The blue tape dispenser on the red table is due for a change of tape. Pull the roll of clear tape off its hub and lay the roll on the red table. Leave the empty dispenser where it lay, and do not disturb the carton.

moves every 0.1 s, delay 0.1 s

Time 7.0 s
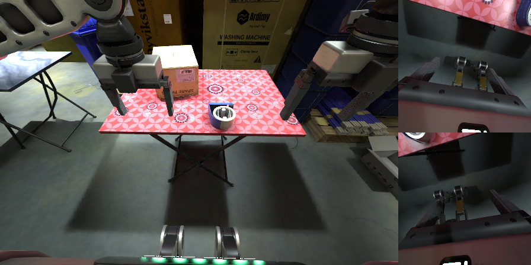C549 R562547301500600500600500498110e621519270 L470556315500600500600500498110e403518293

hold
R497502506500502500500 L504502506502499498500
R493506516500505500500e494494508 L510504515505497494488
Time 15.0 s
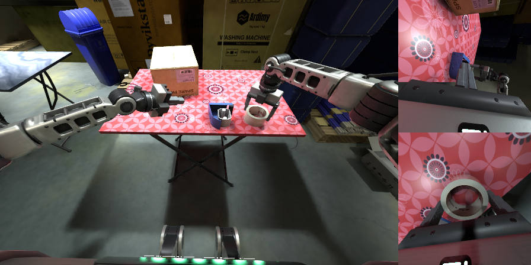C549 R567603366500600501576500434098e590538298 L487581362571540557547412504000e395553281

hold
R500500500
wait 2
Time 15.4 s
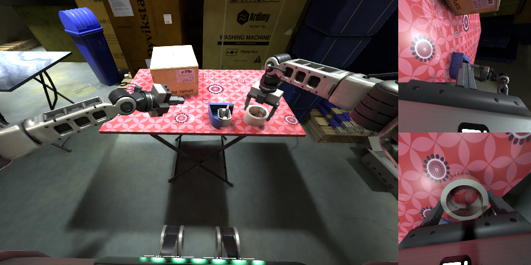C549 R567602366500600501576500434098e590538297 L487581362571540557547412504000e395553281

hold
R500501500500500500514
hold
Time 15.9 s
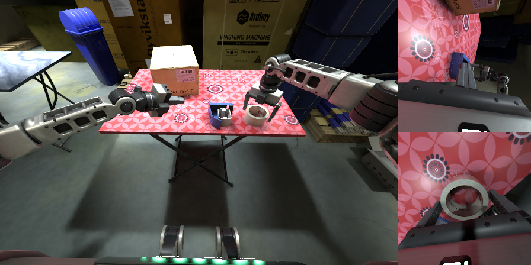C549 R567603366500600501576500434110e590538297 L487581362571540557547412504000e395553281

R500499500
R501494500
R501487500 L500500500500500500538
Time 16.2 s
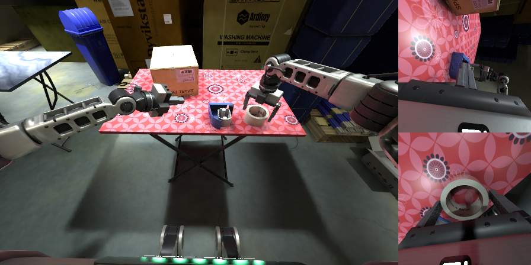C549 R568602365500600501576500434110e590537297 L487581362571540557547412504000e395553281

R500477496
R498468491 L500500500500500500540
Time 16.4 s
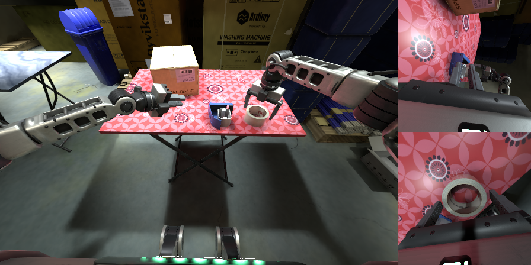C549 R568597365500600501576500435110e592535297 L487581362571540557547412504038e395553281

R498465482 L500500500500500500539
R498469473 L500500500500500500540
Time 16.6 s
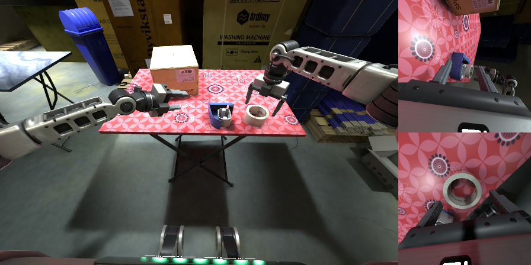C549 R567589361500600501576500435110e596532295 L487581362571540557547412504077e395553281

R499477466 L500500500500500500533
R499484462
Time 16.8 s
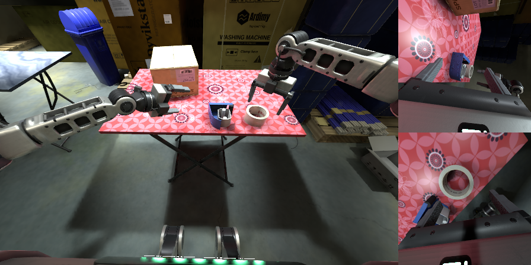C549 R567584354500600501576501434110e602529291 L487581362571540557546412504110e395553281

R499491468
R498496478
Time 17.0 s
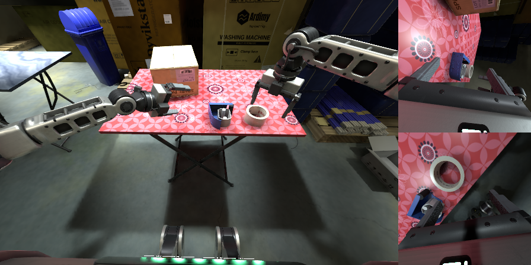C549 R567581347500600501576501434110e608529287 L487581362571540557546412504110e395553281

R498499488
R499500495
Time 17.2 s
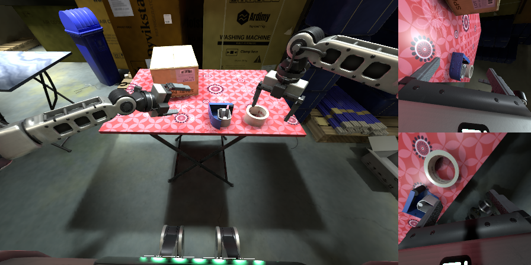C549 R566581344500600501576501434110e609529285 L487581362571540557546412504110e395553281

hold
hold
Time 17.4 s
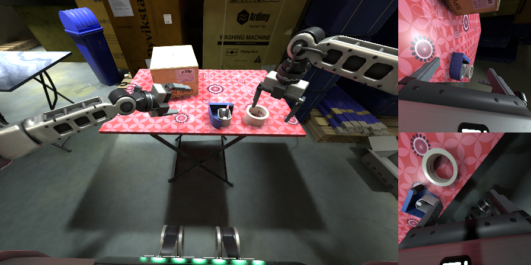C549 R566581343500600501575500434110e609529285 L487581362571540557547412504110e395553281

hold
hold
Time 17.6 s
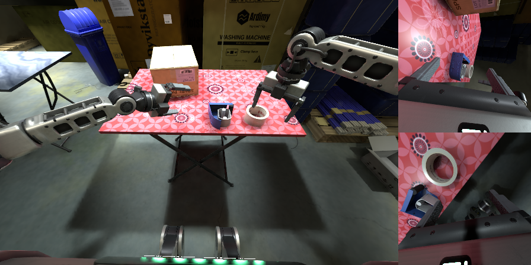C549 R566581343500600501575500434110e609529285 L487581362571540557547412504110e395553281

hold
hold
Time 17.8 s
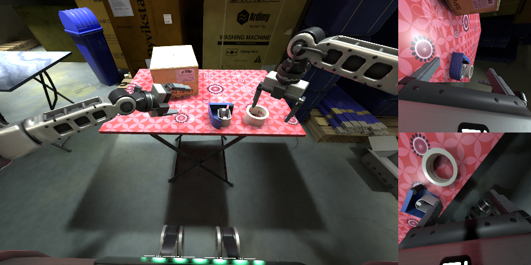C549 R566581343500600501576500434110e609529285 L487581362571540557547412504110e395553281

hold
hold
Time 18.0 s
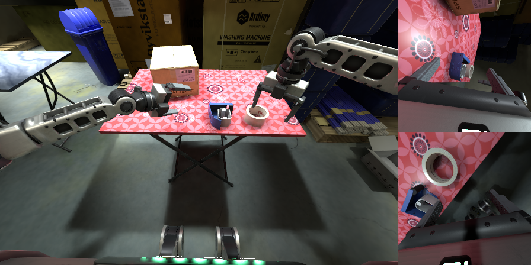C549 R566581343500600501576500434110e609529285 L487581362571540557547412504110e395553281

done
